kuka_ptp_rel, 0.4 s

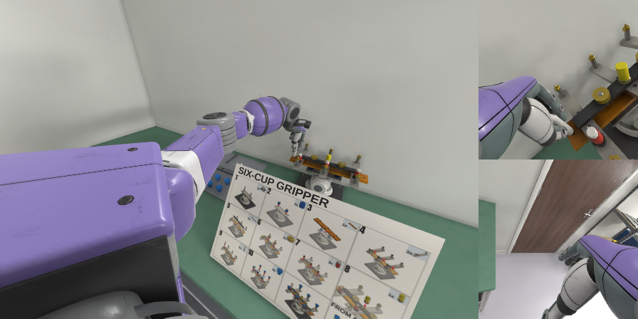R joints 45 110 21 99 103 -92 23, 380 -438 475, 0 0 -100, 98 -18 0, 96, tips 15 -12 123, 21 106 124, 4 106 125, -13 107 122. L joints 110 59 -78 52 73 -55 16, 643 536 183, 4 2 -100, -94 -35 -4, 6, tips 15 -37 124, 23 -58 125, 6 -57 125, -10 -43 56. Torso joints 431. Base. Head 63 32. Camera 127 80 516, 39 76 -52, 89 -45 0

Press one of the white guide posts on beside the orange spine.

L: PTP_REL {A1 -0.62, A2 -0.10, A3 0.05, A4 -0.12, A5 -0.03, A6 0.58, A7 0.10}
L: GRIP(0.0)
